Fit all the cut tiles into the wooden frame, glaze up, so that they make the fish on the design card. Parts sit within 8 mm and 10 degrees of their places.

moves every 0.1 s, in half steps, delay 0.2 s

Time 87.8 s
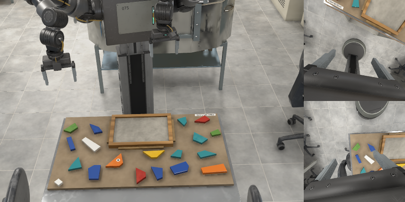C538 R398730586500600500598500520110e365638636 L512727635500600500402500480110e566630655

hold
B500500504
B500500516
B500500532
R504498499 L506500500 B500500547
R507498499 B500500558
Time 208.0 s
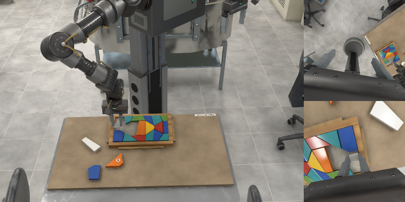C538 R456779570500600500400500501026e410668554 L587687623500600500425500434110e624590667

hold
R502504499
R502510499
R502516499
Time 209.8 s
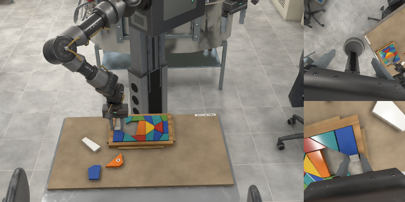C538 R456785569500600500400500501034e413670552 L586687623500600500425500434110e624590667

R492482473500512500540
R484486445500522500540
R477490419500532500540
R470492396500542500540
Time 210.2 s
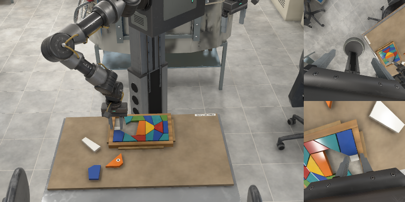C538 R455781567500600500400500504034e410667554 L586687623500600500425500434110e624590667

R465496382500548500535
R463498373500552500500
R463500373500552500500
R464502374500552500500
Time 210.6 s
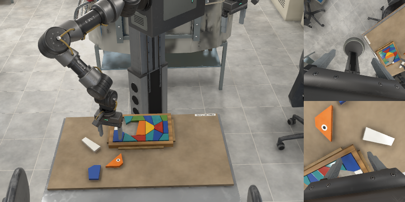C538 R448780545500600500406500535090e408664555 L586687623500600500425500434110e624590667

R463506376500552500500
R466508386498546501500
R472508402498540501500
R480506429498528501500e535512477
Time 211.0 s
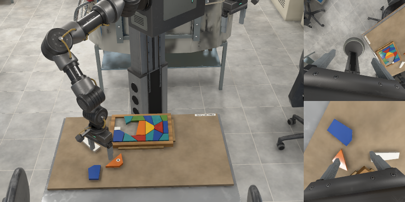C538 R442780523501600501422500562090e412665552 L586687623500600500425500434110e624590667

R487504455498518501500
R494502478498508501500
hold
hold
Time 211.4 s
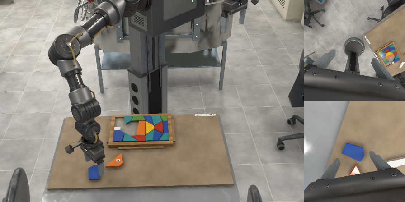C538 R437781507500600500437500578090e419668548 L586687622500600500425500434110e624590667

hold
R500500500500500500500
hold
hold
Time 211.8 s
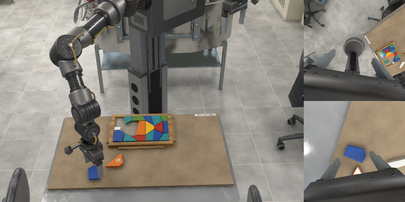C538 R437782506500600500438500578090e419669547 L586687623500600500425500434110e624590667

R500514500
R500526500
R500530500
R500524500
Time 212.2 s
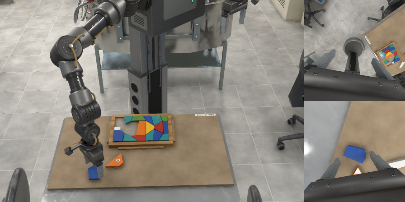C538 R437784506500600500438500578090e421670547 L586687623500600500425500434110e624590667

R501516502
R501506502500500500460
R498500501500502500460
R498498501500502500460
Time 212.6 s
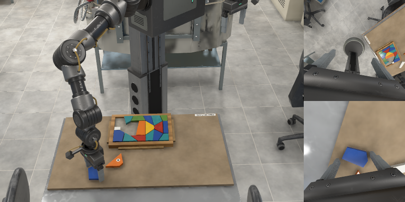C538 R437788506500600500438500578090e422672546 L586687622500600500425500434110e624590667

R500500500500500500460
R500500500500500500490
R500500500500500500490
R500498500500500500490
R500486500
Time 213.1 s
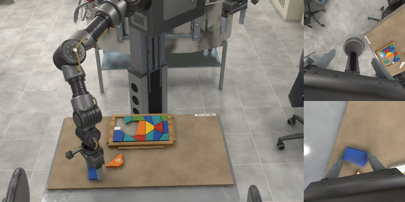C538 R437788506500600500438500579073e422673546 L586687623500600500425500434110e624590667

R501472502500498500500
R502462509500490500500
R506458519500478500500
R509462540500456500500
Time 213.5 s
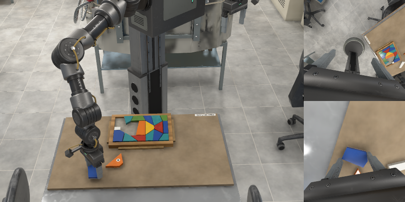C538 R437785506500600500438500578073e421671547 L586687622500600500425500434110e624590667

R515470556500436500500
R518480572500416500500
R522488579500404500500
R521494585500398500500
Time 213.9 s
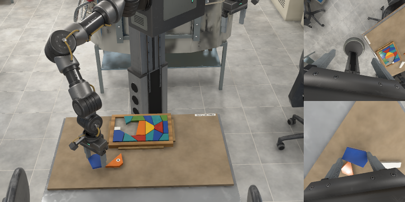C538 R439778515500600500415500553073e414666550 L586687623500600500425500434110e624590667

R523498586502398499500
R523500586502398499500
R523500586502400499500
R523500586500400500500
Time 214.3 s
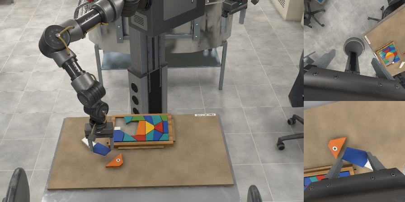C538 R444777531500600500401500486073e409663555 L586687623500600500425500434110e624590667

R521498588500398500500
R521498585500398500500
R521500585501400502500
R523500586501398502500
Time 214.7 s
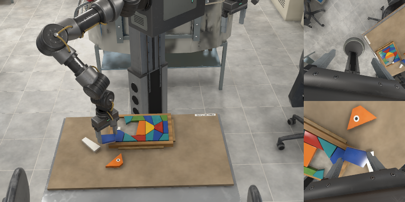C538 R448777548500600499434500425073e406662557 L586687623500600500425500434110e624590667

R523502586502398499500
R523504586502398499500
R521506585502400499500e524522485
R521506578500408500500
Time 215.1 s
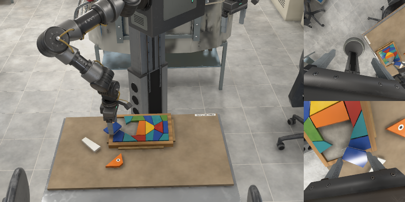C538 R452777565500600500497500400073e407664557 L586687623500600500425500434110e624590667

R519508564500420500500
R512508550501442502500
R508506530502464499500
R503502516502482499500
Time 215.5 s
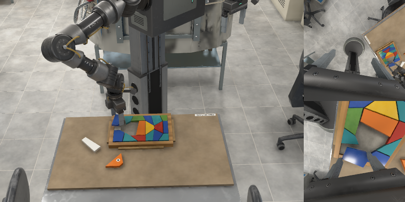C538 R456779580500600500555500416073e411669553 L586687623500600500425500434110e624590667

hold
hold
hold
hold
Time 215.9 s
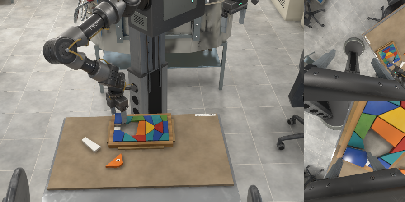C538 R457779583500600500564500423073e413671552 L586687623500600500425500434110e624590667

R500504500
R500510500
R498514501
R500516500
R500518500
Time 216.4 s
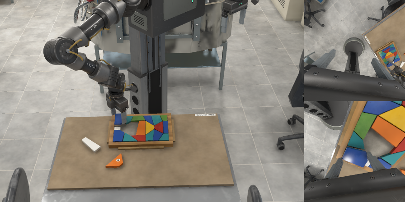C538 R457781583500600500564500423073e413672552 L586687623500600500425500434110e624590667

R498518501
R498512501
R500506500498500501514
R500502500498500501508
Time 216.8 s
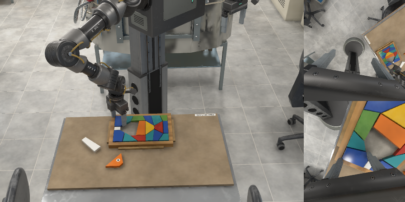C538 R457784583500600501564500423073e414674552 L586687623500600500425500434110e624590667

hold
hold
R501498502
R501490502
R502480499
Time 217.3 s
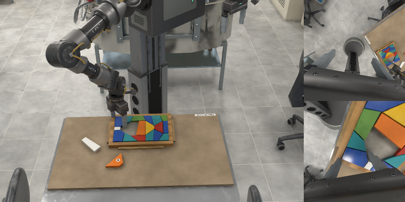C538 R457785583500600500564500423081e415674552 L586687623500600500425500434110e624590667

R499478487
R500482473500498500479
R502488445500494500500
R504490419500492500500
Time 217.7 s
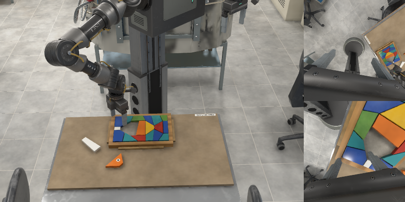C538 R457782582500600500564500423081e414672552 L586687623500600500425500434110e624590667

R502492397500492500500
R505496381500490500500
R505498376500490500500
R505500373500490500500
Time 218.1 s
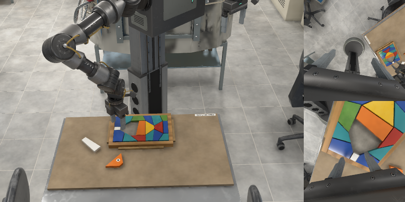C538 R457780567500600500567500426060e412668552 L586687623500600500425500434110e624590667

R504502374500490500500
R504506377500490500500
R504508387498490501500e542506471
R505508403498492501500
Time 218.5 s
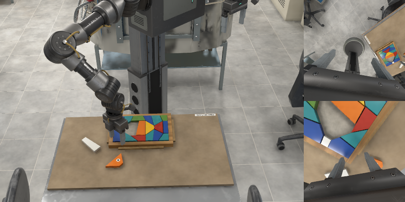C538 R458780542500600500572500431060e414666550 L586687623500600500425500434110e624590667

R505506427498494501500
R501504456500496500500e527492482
R500502479e516488488
Re510494494
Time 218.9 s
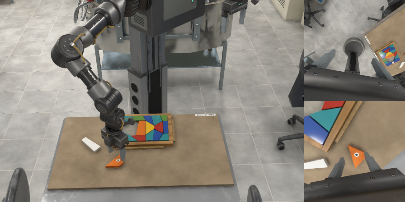C538 R459781523500600501576500435060e422668545 L586687622500600500425500434110e624590667

R498500501498500501500
hold
hold
hold
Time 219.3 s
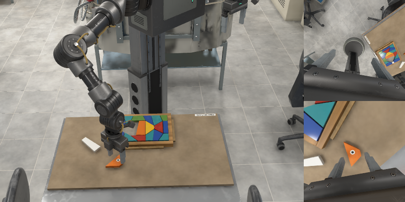C538 R459782520500600500577500436060e425667544 L586687623500600500425500434110e624590666

R501512502
R501524502
R501530502
R500526500
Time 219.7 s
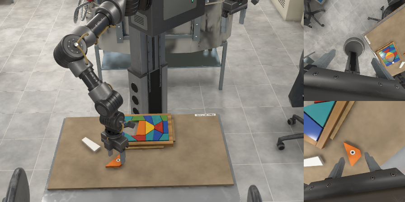C538 R459782520500600500577500436060e425667544 L586687623500600500425500434110e624590666

R500516500
R500506500500500500460
R498500501500500500460
R498500501500500500460
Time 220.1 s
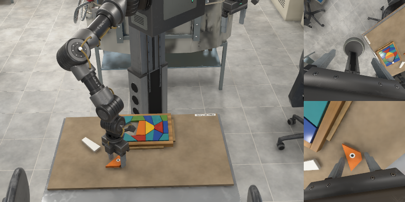C538 R459788520500600500577500436060e427670543 L586687623500600500425500434110e624590666

R500500500500500500460
R500500500500500500460
R500500500500500500490
R500498500500500500490
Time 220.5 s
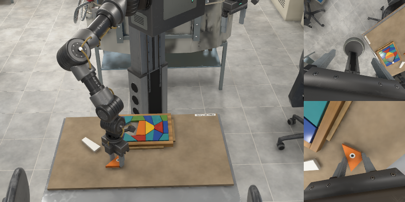C538 R459788520500600500577500436044e427670543 L586687623500600500425500434110e624590666

R500486500500500500490
R501472502
R502462509500510500500
R502460517500522500500
R504464531500544500500
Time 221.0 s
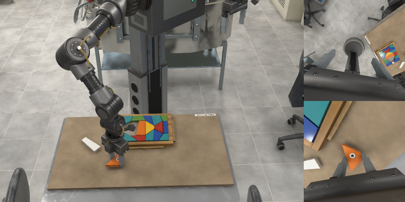C538 R459785520500600500577500436043e426668543 L586687622500600500425500434110e624590666

R506470546500564500500
R509480559500582500500
R508488567500594500500
R510494571500600500500
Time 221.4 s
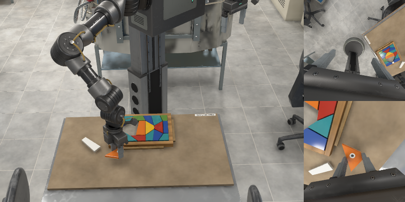C538 R460778526500600500557500418043e421665546 L586687623500600500425500434110e624590666

R508498573500602500500
R510500571502602499500e491500505
R510500571502600499500e497502503
R510500571500600500500e500504500
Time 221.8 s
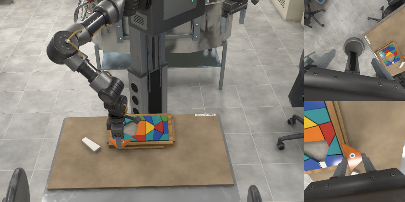C538 R461777539500600500494500400043e417665548 L586687623500600500425500434110e624590666

R508500573500600500500
R510502571500602500500
R510506571500600500500
R509508564500592500500
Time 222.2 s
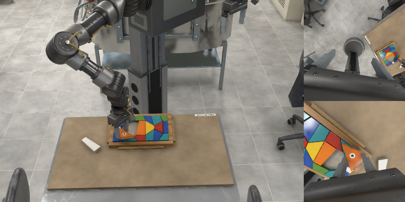C538 R463777553500600500431500427043e416666549 L586687623500600500425500434110e624590667

R508510557502580499500
R506508540502558499500
R503506527501536502500
R502502511500518500500
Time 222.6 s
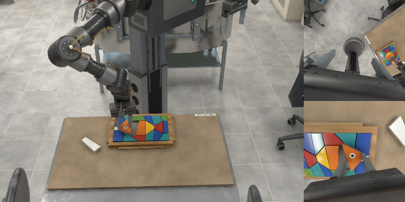C538 R465778566500600500402500482043e418670548 L586687623500600500425500434110e624590667

hold
hold
hold
R500504500
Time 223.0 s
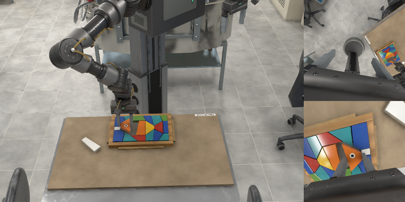C538 R465779570500600500400500499043e419671548 L586687623500600500425500434110e624590667

R501508502
R501514502
R500516500e512506495
R497514500
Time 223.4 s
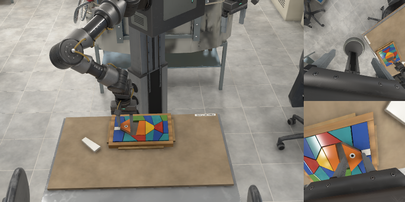C538 R465780570500600500400500499043e419672548 L586687623500600500425500434110e624590667

R497510500
R496506501
R498504501500500500515
R500500500500500500508
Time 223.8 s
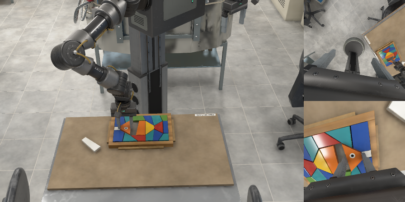C538 R465783570500600500400500499043e421673547 L586687623500600500425500434110e624590667

hold
hold
R500500500
hold
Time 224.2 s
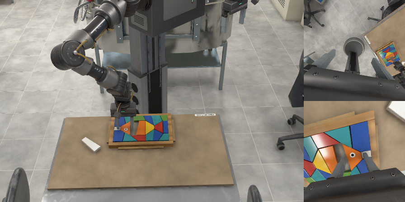C538 R465783570500600500400500499051e421673547 L586687623500600500425500434110e624590667

hold
R500494500
R497486500500502500500
R490482495500506500500
R479484489500512500540
R458488476500522500540
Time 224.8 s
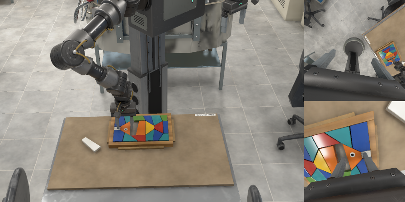C538 R464782569500600500400500499051e420672547 L586687623500600500425500434110e624590667

R437490465500532500540
R417494454500540500540
R406496447500546500537
R403502444500550500500
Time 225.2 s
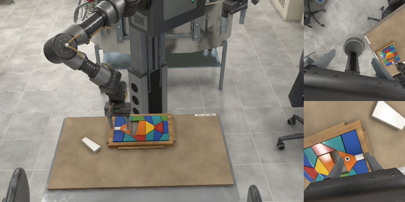C538 R457780565500600500401500513073e412667552 L587687623500600500425500434110e624590667

R403504444500550500500
R413508449500544500500
R423510455498538501500
R447508467498528501500
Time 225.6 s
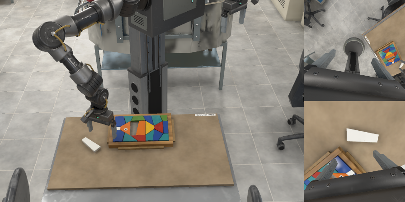C538 R438780554500600500410500545110e402660561 L586687623500600500425500434110e624590667

R466506479500518500500
R484502490
hold
hold
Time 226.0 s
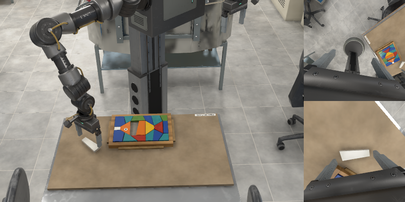C538 R426782547500600500422500562110e400658564 L586687623500600500425500434110e624590667

R501500502
hold
hold
R500514500500502500500
R500526500
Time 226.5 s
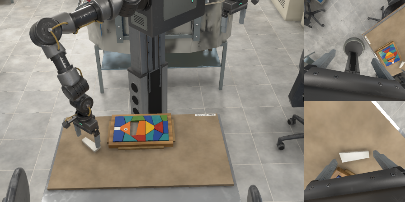C538 R426782547500600500422500563110e399658564 L586687623500600500425500434110e624590667

R500530500
R500524500
R500514500
R501506502500500500460
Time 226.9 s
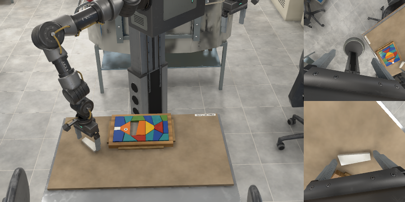C538 R426786547500600500423500564110e402660561 L586687623500600500425500434110e624590667

R501500502500500500460
R500500500500500500460
R500500500498500501460
R500498500500500500490
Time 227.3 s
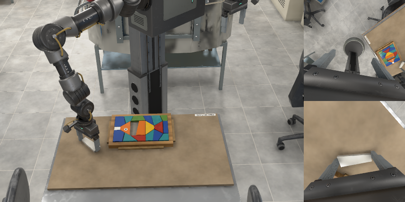C538 R426788547500600500423500564097e403661560 L586687623500600500425500434110e624590667

R500486500500500500490
R501472502500498500490
R510462505500490500500
R519460510500478500500
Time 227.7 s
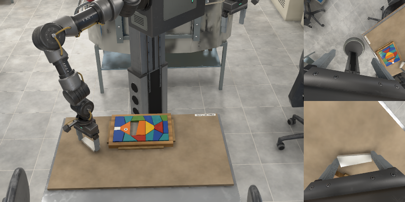C538 R426786547500600500423500563096e402661561 L586687622500600500425500434110e624590667

R537464518500454500500
R555470523500430500500
R572480530500408500500
R579488535500398500500
